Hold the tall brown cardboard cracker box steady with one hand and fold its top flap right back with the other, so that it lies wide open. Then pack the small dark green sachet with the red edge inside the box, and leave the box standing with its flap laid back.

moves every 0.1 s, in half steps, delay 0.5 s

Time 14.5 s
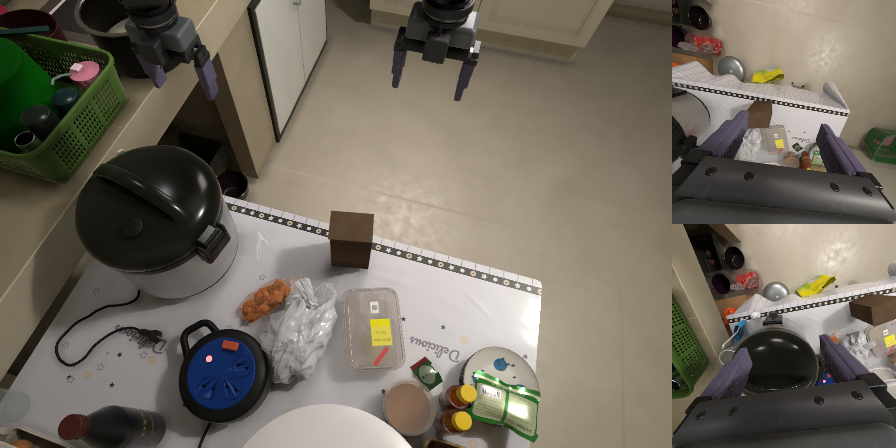C562 R430635390500600500596500471094e409584478 L536627381500600500596500471094e530590469

hold
B499502498
B497508494
B495516488
B493524481
B490531475
B488538469
B486544464
B485550460
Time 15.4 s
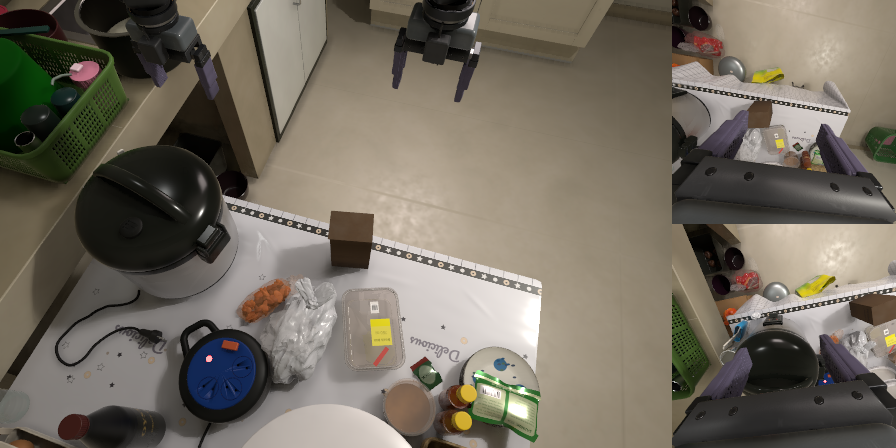C562 R432635391500600500595500469094e412584479 L537627380500600500595500469094e533590468

B483555456
B482559453
B482562450
B482564448
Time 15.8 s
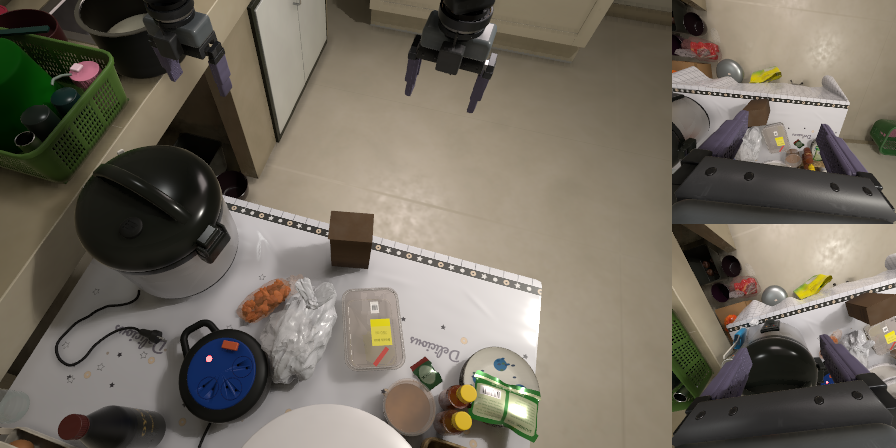C562 R440635395500600500591500459094e427584484 L544627373500600500591500459094e547590461

B481566447
B481566447
B481566447
B481564448
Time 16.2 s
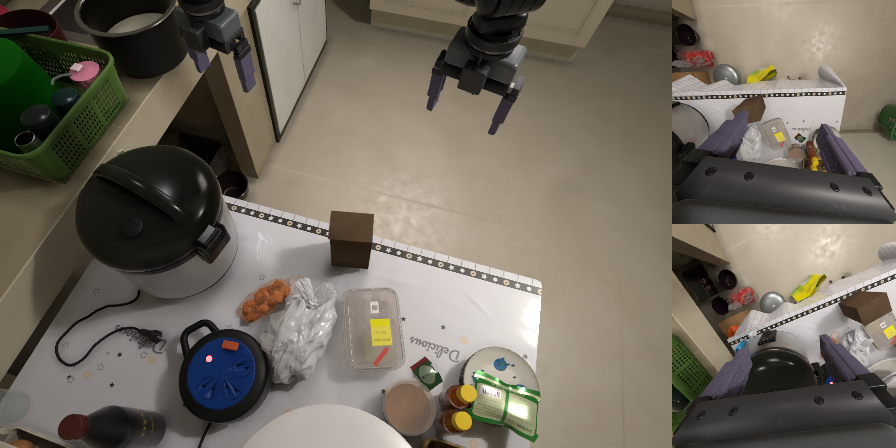C562 R452635398500600500584500446094e452584488 L552627361500600500584500446094e567590449

B481562450
B483558454
B484554457
B485549460
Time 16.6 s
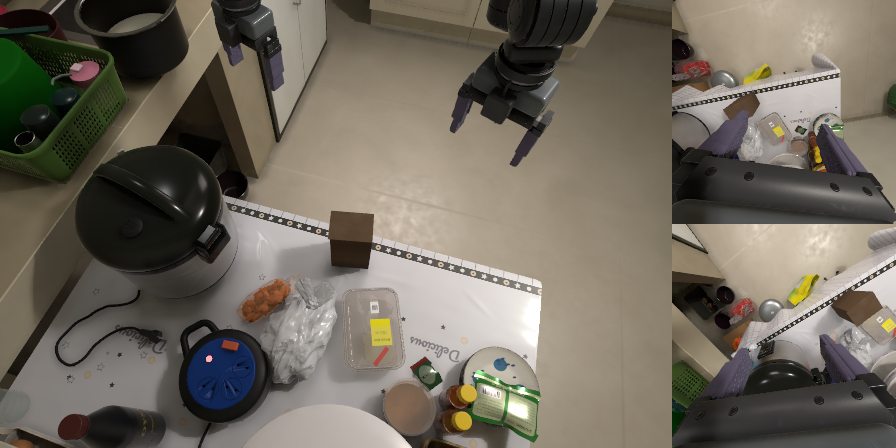C562 R464635400500600500576500435094e481584489 L558627349500600500575500434094e587590431

B487544465
B488537470
B489530475
B490521481
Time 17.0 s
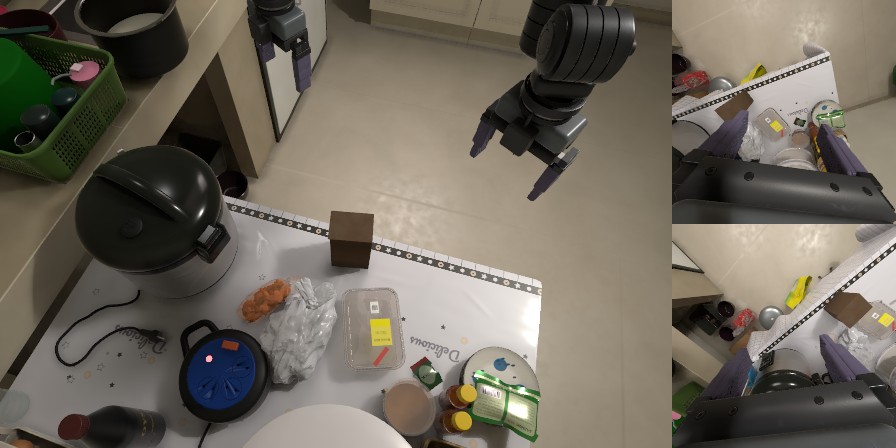C562 R477635400500600500565500424094e506584486 L562627335500600500565500424094e603590412

B491512488
B495505494
hold
hold
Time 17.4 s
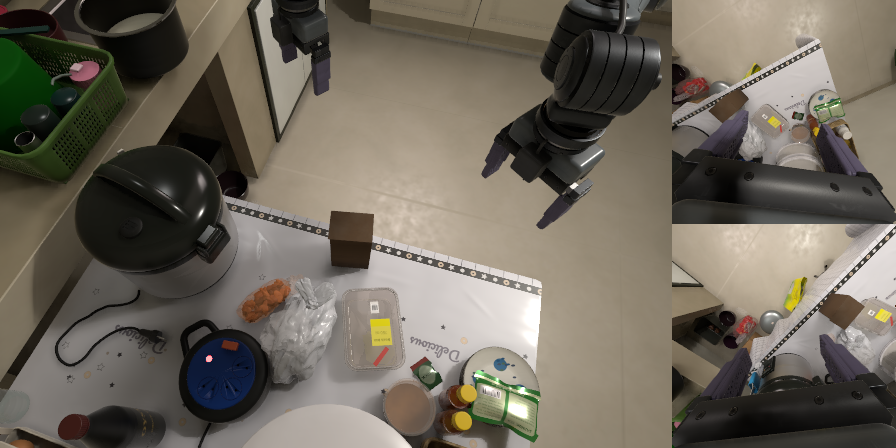C562 R486635399500600500557500418094e522584481 L563627326500600500557500418094e612590399

hold
hold
hold
R498496491494488505460 L490504501483502502500
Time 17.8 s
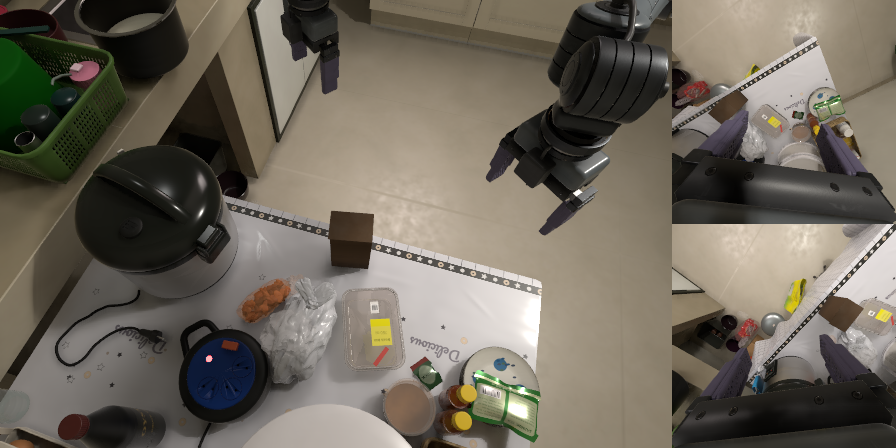C562 R488635400500600500556500417094e527584481 L564627326500600500555500417094e614590397

R498492483487478512460 L480506505464504505500
R498492480482472516460 L475508509454506509500
R499490474481466517500 L470506508451510511500
R496488471479464519460 L465506512452518516500
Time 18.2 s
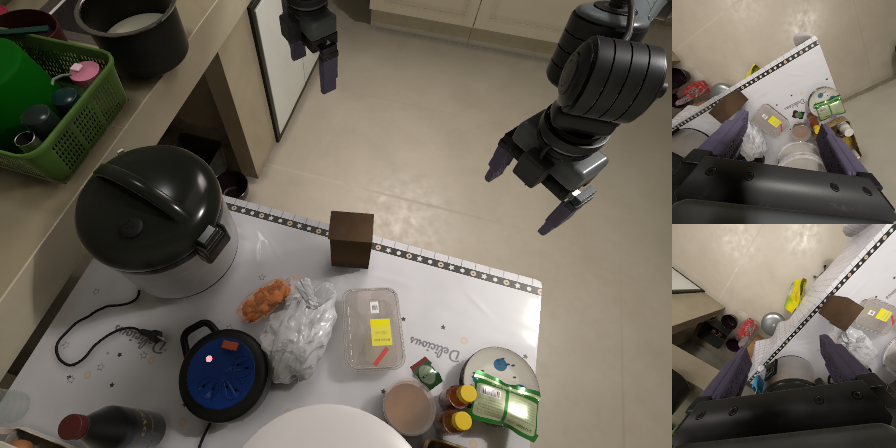C562 R487635400500600500556500417094e526584481 L564627326500600500555500417094e614590397

R496488471478464520460 L462506515454524520500
R497488473479464519460 L461506519459530523500
R499486472479466519465 L459504518466534525500e537486566
R499486472478466520500 L458502522471538528500
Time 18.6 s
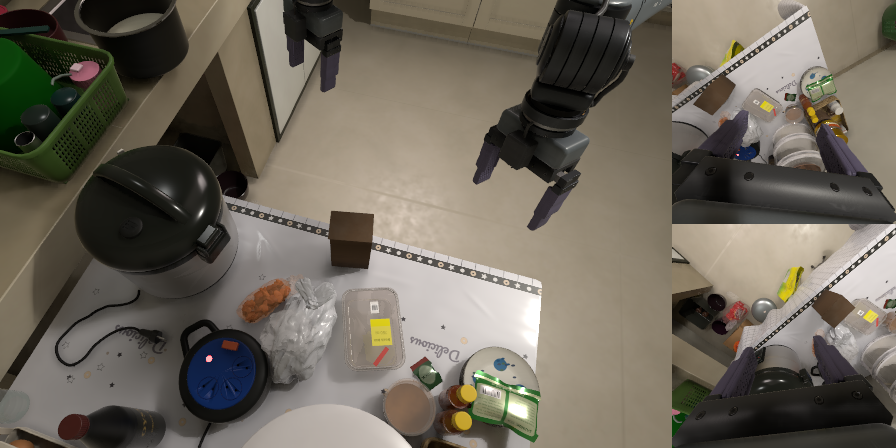C562 R487632394489598485575498433057e527586486 L557629327492593465551474418094e629588401

R502488472479464519500 L459504523478542530500
R500486470479464519500 L457506527488544532500
R499484469478464520500 L457504530495544534500
R500486473479464519500 L460506533508542536500
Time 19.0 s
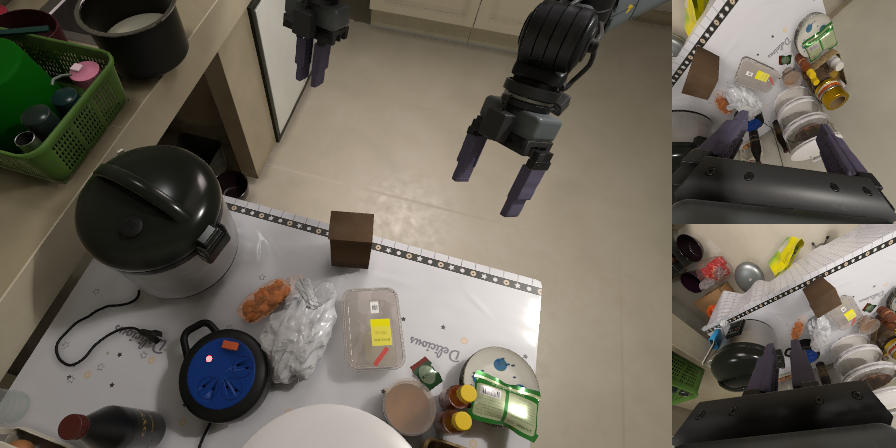C562 R486630389482593468588501453006e528587491 L550630330470579446539459418094e641584410

R501486475479464519500 L461508535516540536500
R502484472479464519500 L463506533523536535500
R501484475479466519500 L464506535532532533500
R503486476481468517500 L466506533535530530500
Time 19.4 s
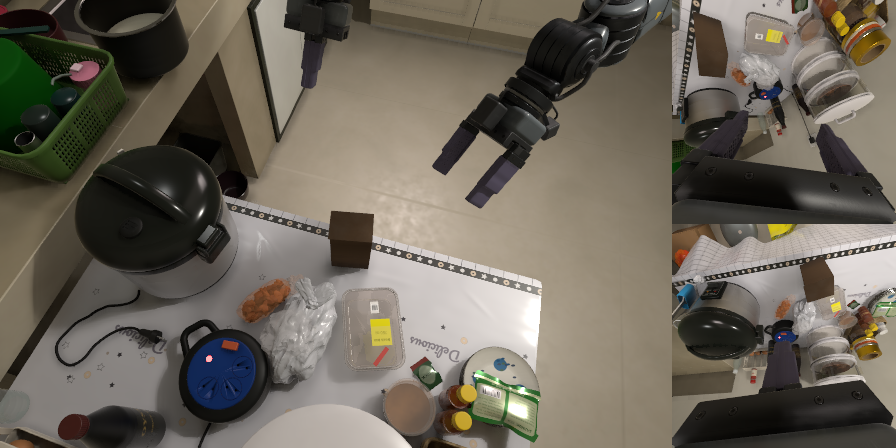C562 R486627382480583448597510478000e527588496 L540631336437562453522457413094e649580411

R503488479482470516500 L470504529535528525500
R501488483485476510500 L477502523530520519500
R502492487490484506500 L485502513522514513500
R502498496496492504500 L494502508511508506500
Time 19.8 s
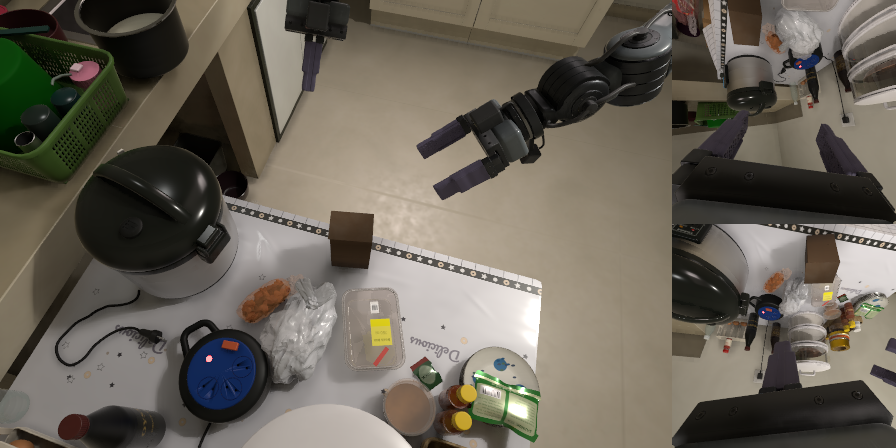C562 R487624376485571431597522503000e524588499 L532632344414548483506477403094e650579400

hold
hold
hold
hold
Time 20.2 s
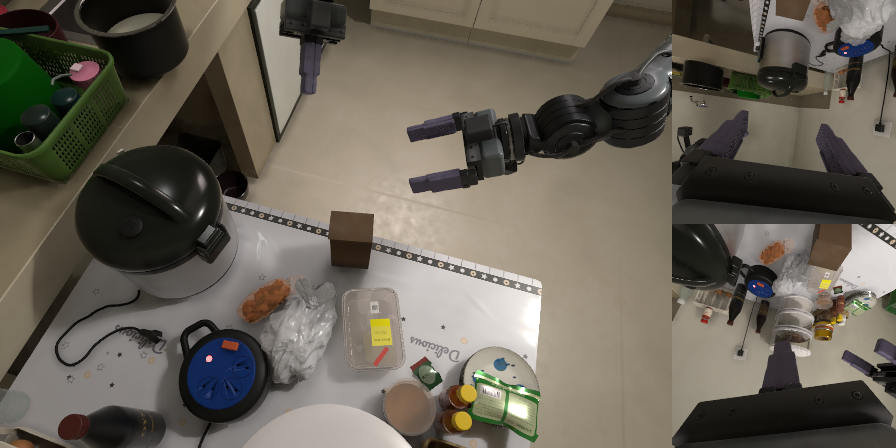C562 R487621373493562422593533518000e519587500 L527633350406535508492500400094e645581390

R500504500 L500504500
R500512500e500512500 L500512500e499514501
R500520500e500524500 L500520500e499524501
R500528500e500532500 L500528500e500532500
R500534500e500536500 L500534500e500536500
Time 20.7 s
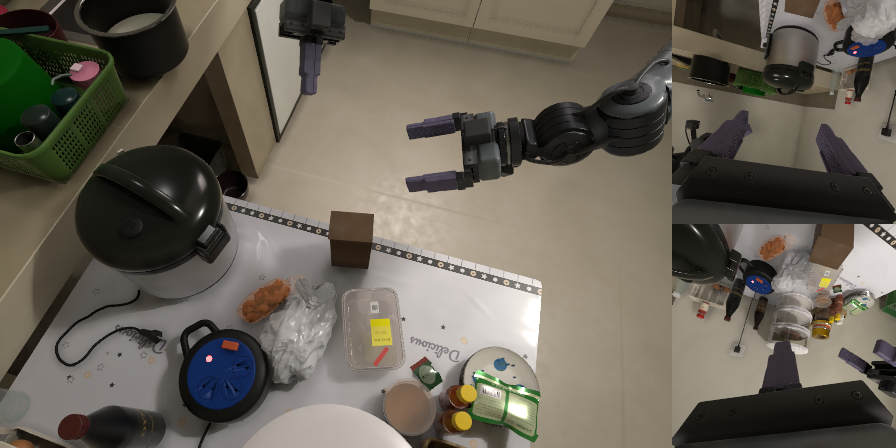C562 R487621372493562422593533518000e519587500 L527633350406534508491500400094e645581389

R500542500e500540500 L500542500e499540499
R500548500e500540500 L500548500e496542498
R500548500e500540500 L500548500e496542498
R500546500e500540500 L500546500e499540499
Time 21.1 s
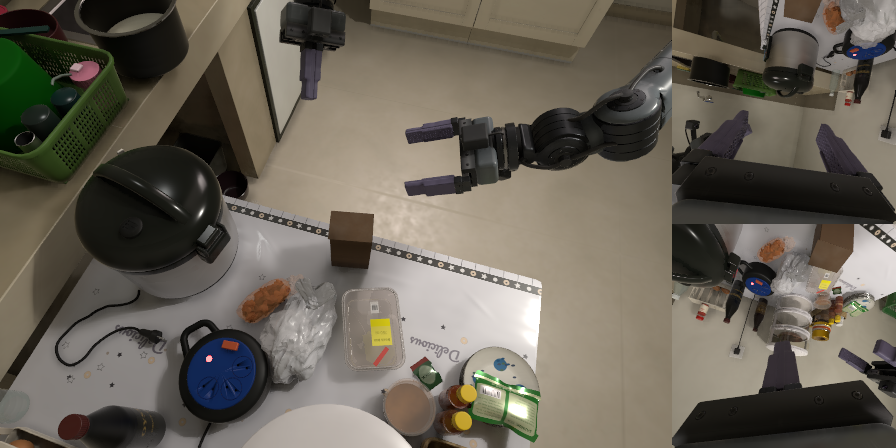C562 R487627372493562422593533518000e519591500 L527639350406534508491500400094e644585390

R500542500e500540500 L500542500e499540499
R500540500e500540500 L500540500e500540500
R500536500e500540500 L500536500e501540501
R500538500e500540500 L500538500e500540500
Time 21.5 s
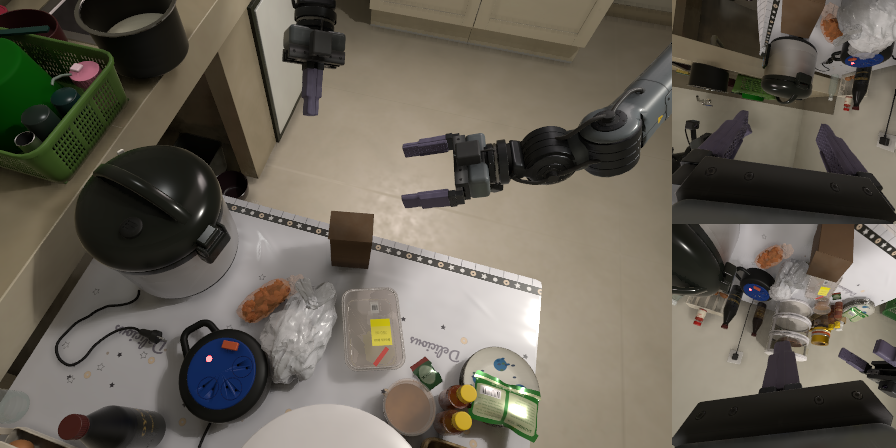C562 R487636372493562422593533518000e519600500 L527648350406534508491500400094e644594389

R500538500e500540500 L500538500e500540500
R500542500e500540500 L500542500e500540500
R500540500e500540500 L500540500e500540500
R500542500e500540500 L500542500e500540500
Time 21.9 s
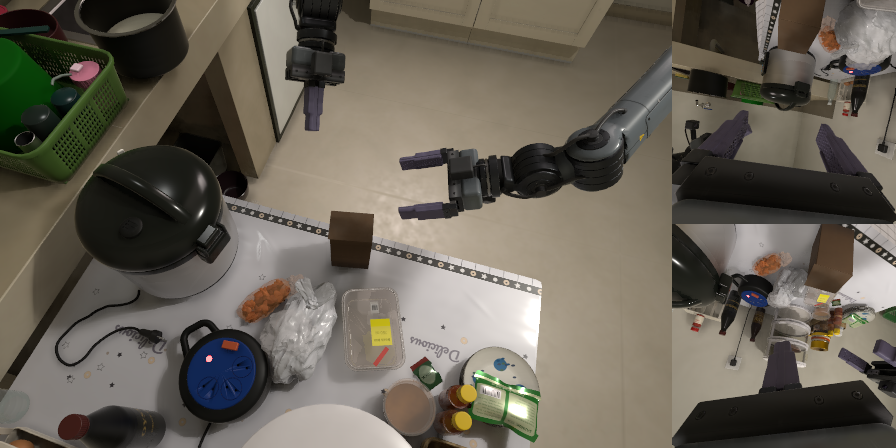C562 R487646372493562422593533518000e519609500 L527658350406534508491500400094e644603389

R500540500e500540500 L500540500e500540500
R500538500e500540500 L500538500e500540500
R500540500e500540500 L500540500e500540500
R500540500e500540500 L500540500e500540500
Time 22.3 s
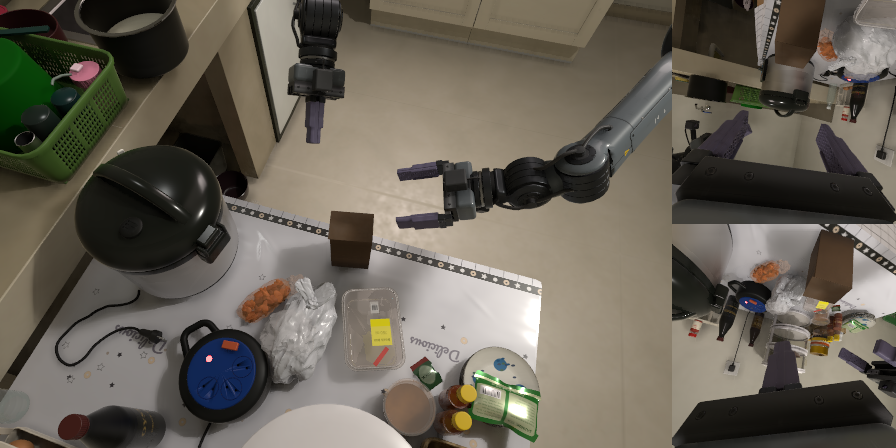C562 R487654372493562422593533518000e519618500 L527666350406534508491500400094e644612389

R500536500e500540500 L500538500e501540501
R500538500e500540500 L500538500e500540500
R500542500e500540500 L501542501e500540500
R500542500e500540500 L500542500e500540500
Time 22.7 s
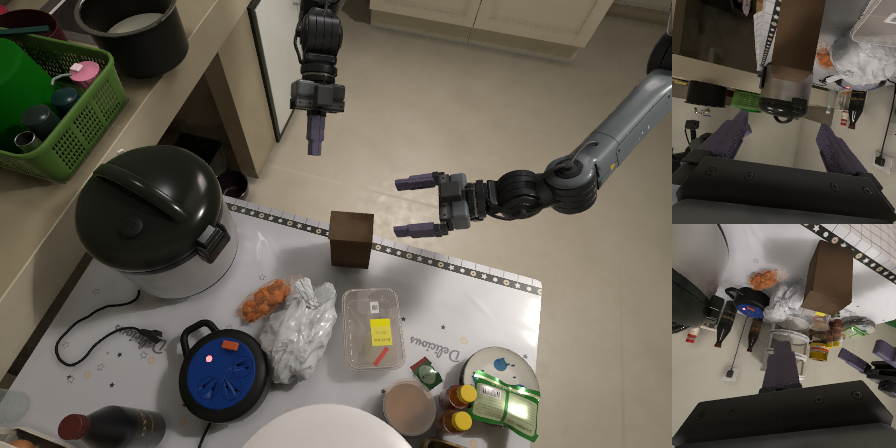C562 R487664372493562422593533518000e519627500 L527676350406534508491500400094e644621389

R500540500e500540500 L500540500e500540500
R500538500e500540500 L500538500e500540500
R500538500e500540500 L500538500e501540499
R500540500e500540500 L500540500e500540500
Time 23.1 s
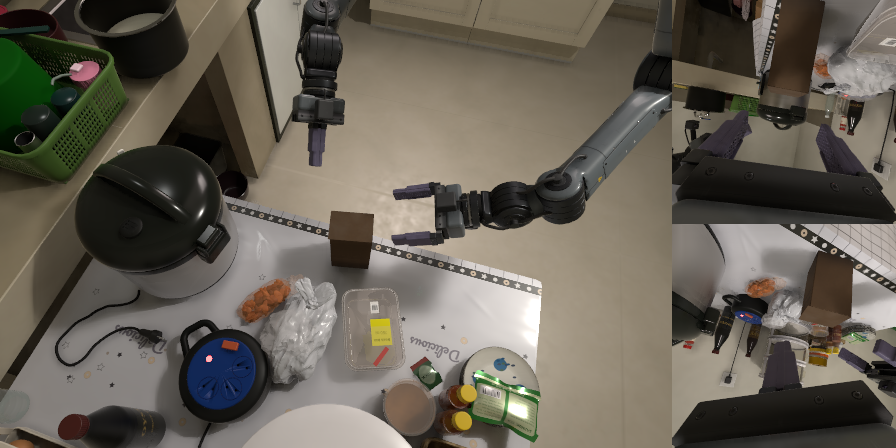C562 R487673372493562422593533518000e519636500 L527685350406534508491500400094e644630389

R500540500e500540500 L500540500e500540500
R500540500e500540500 L500540500e500540500
R500538500e500540500 L500538500e500540500
R500536500e500540500 L500536500e501540501
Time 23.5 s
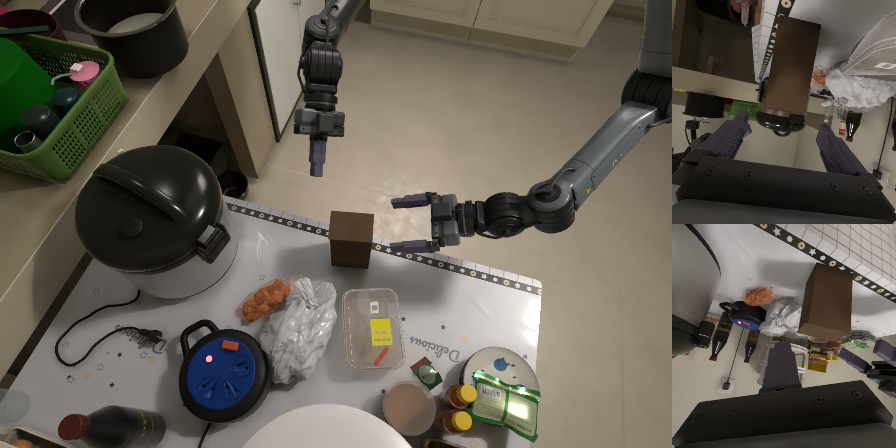C562 R487682372493562422593533518000e519645500 L527694350406534508491500400094e644639389

R500530500e500540500 L500530500e503538500
R500522500e500534500 L500522500e503532500
R500514500e500520500 L500514500e503520500
hold
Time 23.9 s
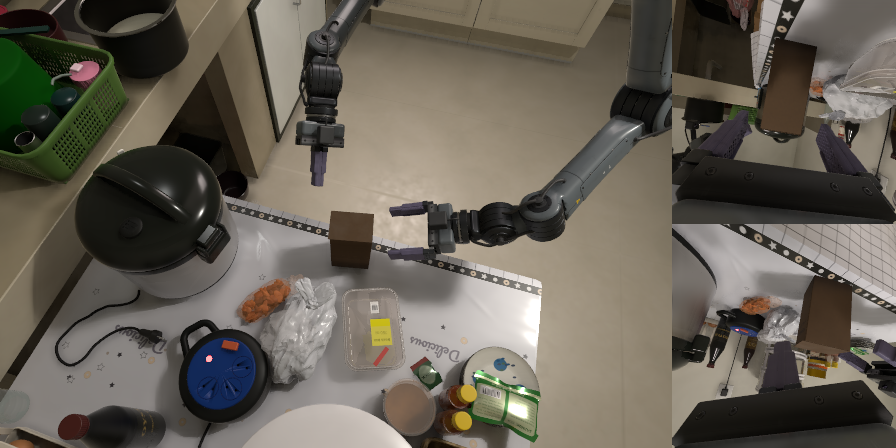C562 R487691372493562422593533518000e519654500 L527702350406534508491500400094e644648389

hold
R500502500
hold
L500502500
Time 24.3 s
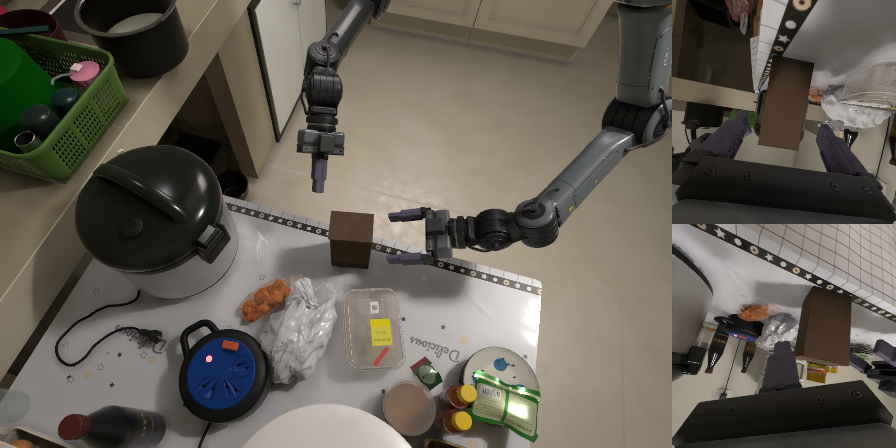C562 R487695373493562422593533518000e519661500 L527707350406534508491500400094e645654390

R501502499 L497504500
R502504493 L472512501
R502506485 L442522504
R501508483 L430526506
R504510483 L435524505500498500491
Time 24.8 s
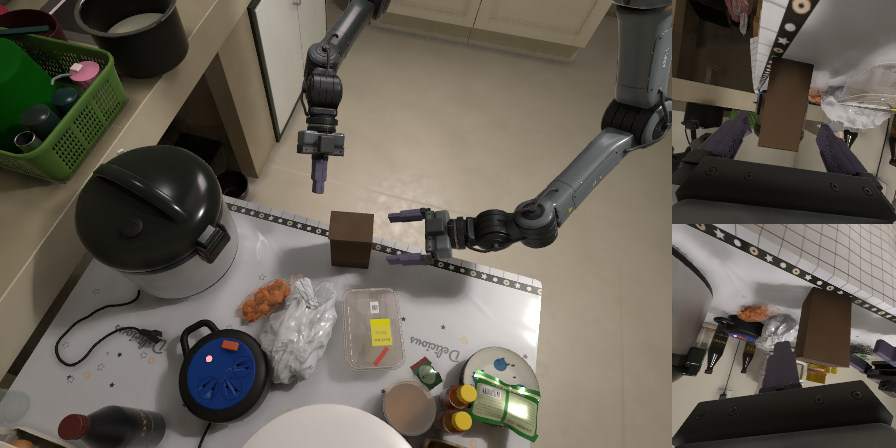C562 R487695373493562422593533518000e519661500 L527707350406534508491500400094e645654390

R507510483499498501500 L446522505
R505508482 L457518503500500500483
R505506482 L473510500
R505508482 L492502500499500499485
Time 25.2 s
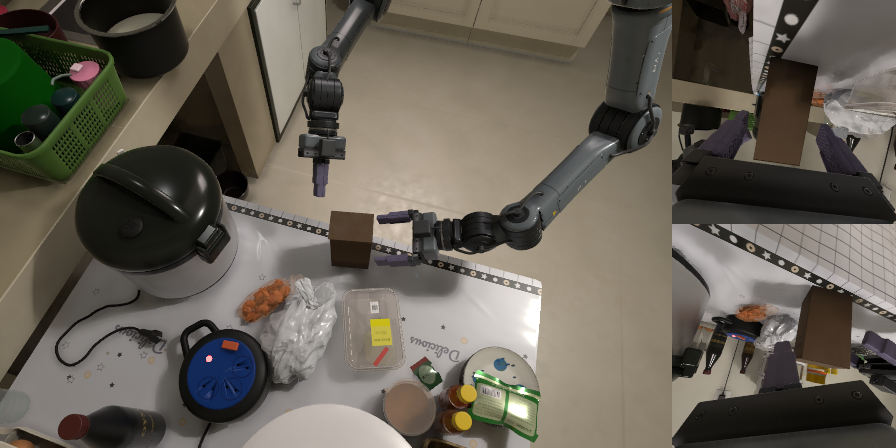C562 R487696370493562422593533518000e519660497 L516711350406534508491500400094e636658388

R507510483
R505510485 L503502500500500500495
R504506486
R502504490
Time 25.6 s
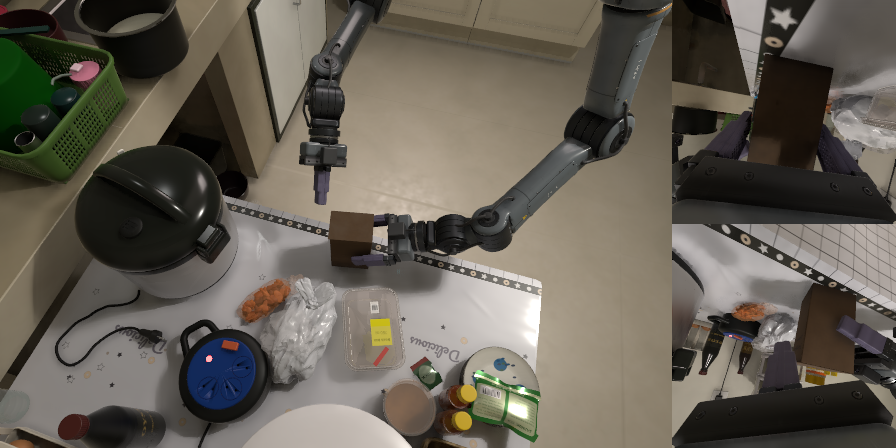C562 R489698366493561421592534519000e519660494 L506714351406534508492500400077e627660387

R500502494
hold
hold
hold
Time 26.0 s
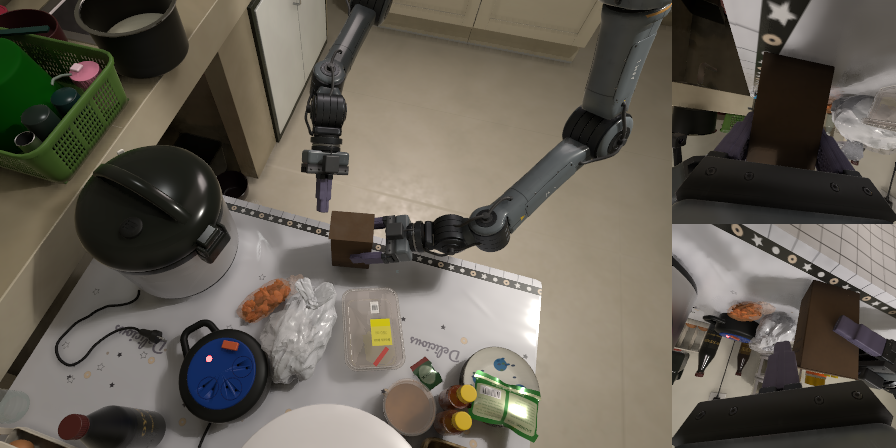C562 R490700362493561421592534519000e519659491 L507714351406534508492500400073e627660387

R507498496
R513496491501500499500
R510488494
R503480497
R506476500
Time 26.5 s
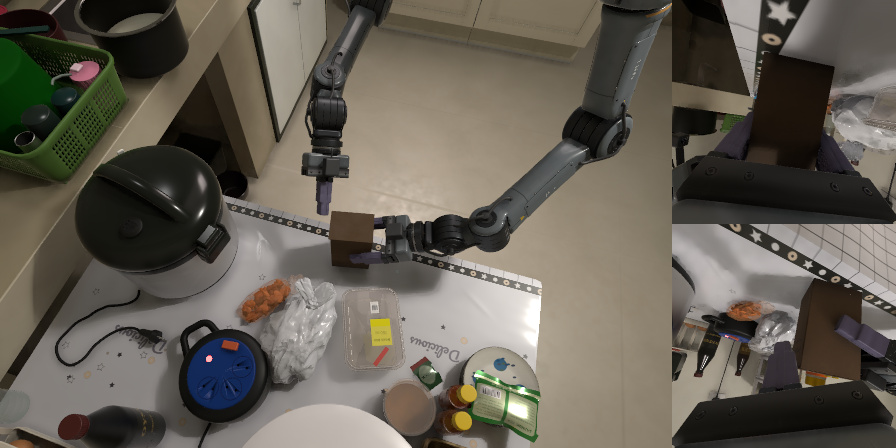C562 R490700362493561421592534519000e519659490 L507714351406534508492500400073e627660387

R510474499
R517474495
R523468490
R533462489
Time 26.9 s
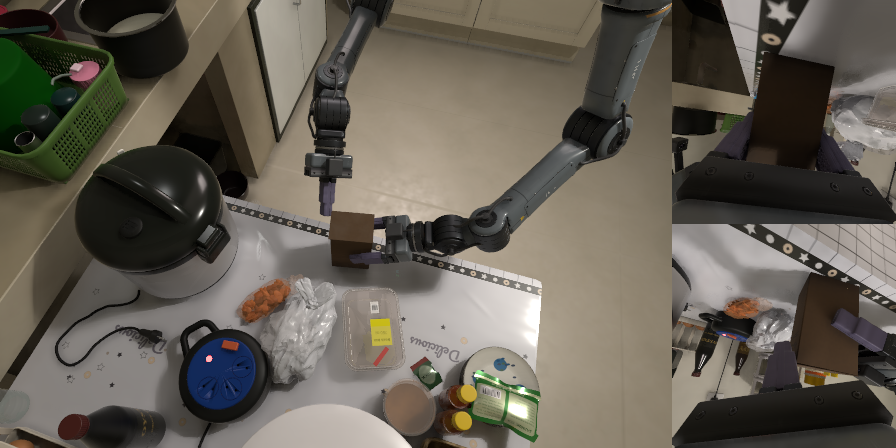C562 R492697360494562422593533519000e519659489 L507714351406534508492500400073e627660387

R546458486
R560462486
R566464487
R573476491
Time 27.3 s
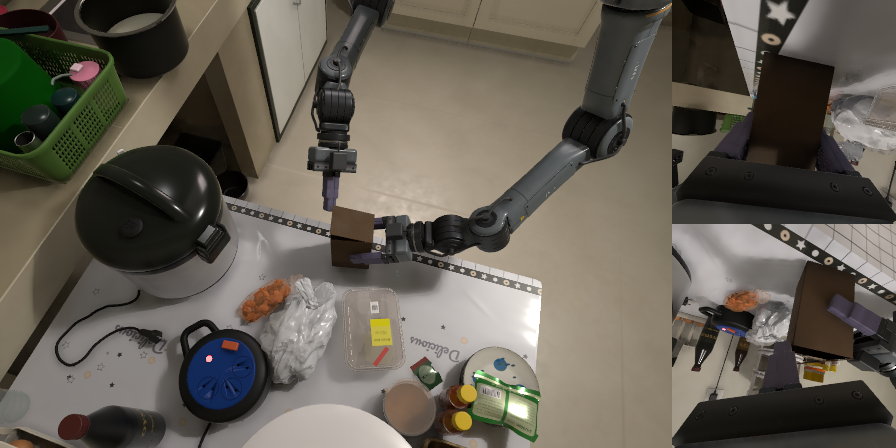C562 R495691360493562422593533518000e521659489 L507714351406534507492500400073e627660387

R577490493
R574508496
R565520495
R550526496
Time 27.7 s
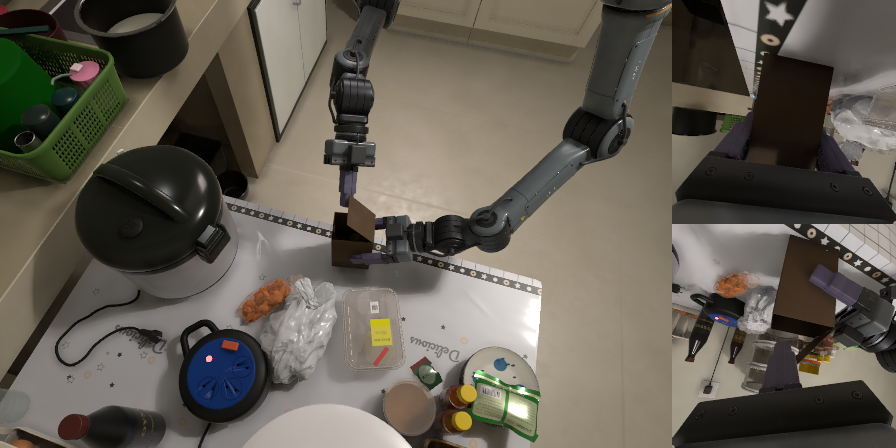C562 R509681356494562422592533519000e524660488 L507714351406534508492500400073e627660387

R534522499
R517514501
R504502502
R493482507
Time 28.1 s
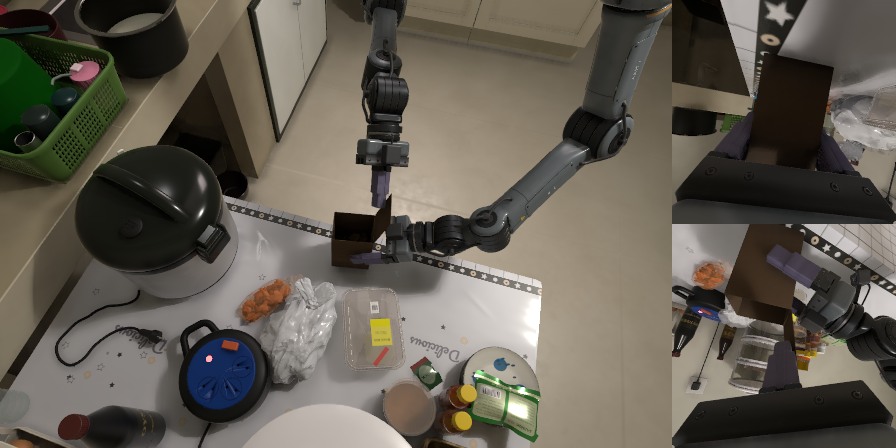C562 R523683355494562422592533519000e528660488 L507714351406534508492500400073e627660387

R487468512
R487468512
R488474508
R494486505
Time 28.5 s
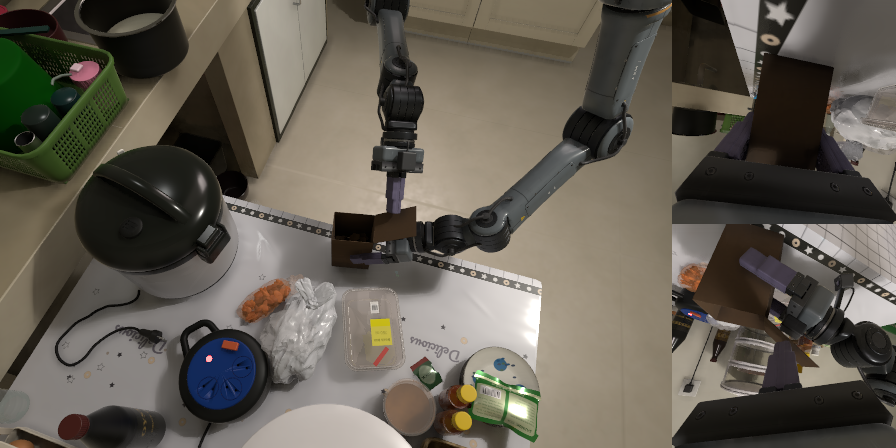C562 R527686355494562422592533519000e529661488 L507714351406534508492500400073e627660387

R497496503
hold
hold
hold
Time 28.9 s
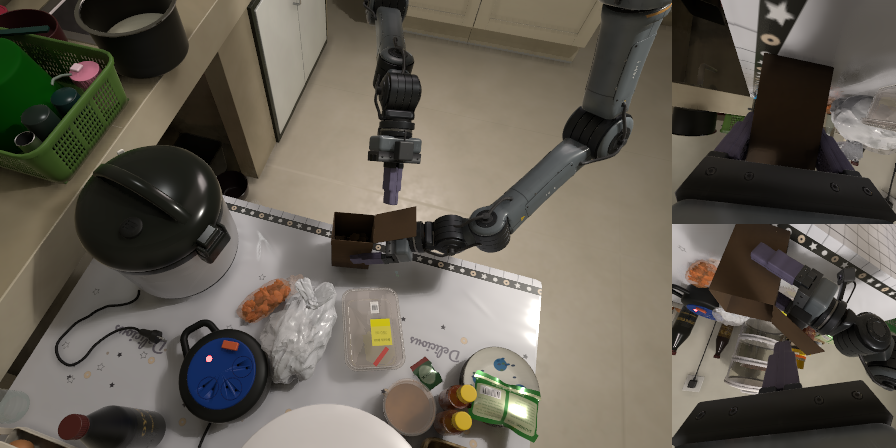C562 R525679357494562422592533519000e529661490 L507714351406534508492500400073e627660387

hold
R501502510490496506530 L500500503500500500521
R502504520481492514500
R501506528475490520500
R501506526472488522500
R503512521470486524500
